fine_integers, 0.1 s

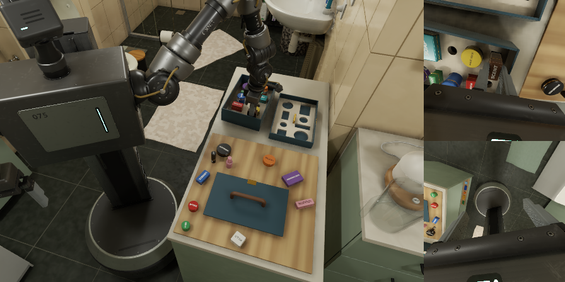R 371 -110 330, 0 0 -100, 0 -100 0, 110. L -4 624 79, 0 0 -100, 77 -63 0, 21. Camera 741 224 868, -62 18 -77, 28 96 0
37105,-10958,33036,-31413,-6,6,11000,-407,62359,7947,-28347,-13454,-17,2098

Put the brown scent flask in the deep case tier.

37110,-10960,33037,-31412,3,7,11000,-306,62347,7628,-28350,-13448,-18,0
